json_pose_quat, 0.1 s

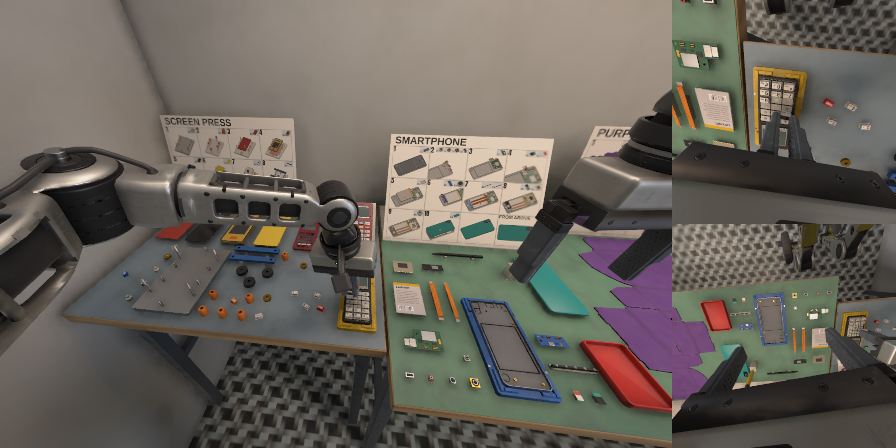R 289 -277 250, 0 0 -100, 0 100 0, 110. L 414 -41 54, 1 -15 -99, 28 95 -14, 12. Base. Camera 127 -3 441, 80 -3 -60, -3 -100 0
{"right": {"position": [0.289, -0.277, 0.250], "rotation": [0.001, 0.000, -1.000, 0.000], "gripper": 0.110}, "left": {"position": [0.414, -0.041, 0.054], "rotation": [0.016, 0.138, 0.988, -0.073], "gripper": 0.012}, "base": [0.000, 0.000, 0.000]}

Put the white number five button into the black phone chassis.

{"left": {"position": [0.402, -0.053, 0.051], "rotation": [-0.005, 0.077, 0.993, -0.085], "gripper": 0.008}}
